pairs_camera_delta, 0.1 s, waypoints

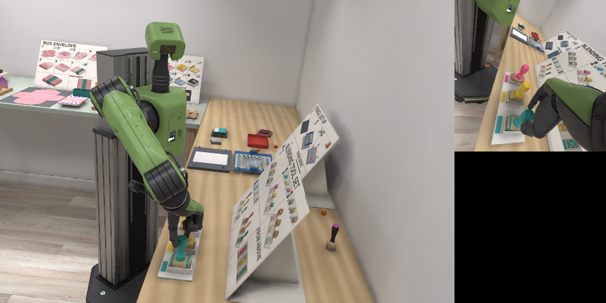R -112 213 957, -10 93 35, 48 -26 84, 20, tips 15 22 124, 16 69 125, 7 44 72, -10 41 64. Base. Camera 675, 10 -92 -39

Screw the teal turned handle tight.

position x=+0 y=-1 z=+0 rotation rx=+0.4 ry=-0.5 rz=-0.2 grip=-2 thumb thumb_x=-12 thumb_y=+3 thumb_z=+0 index index_x=+11 index_y=-2 index_z=+0 middle middle_x=+0 middle_y=+0 middle_z=-1 ring ring_x=+0 ring_y=+0 ring_z=+0 | base forward=+0 left=+0 turn_left=+0.0
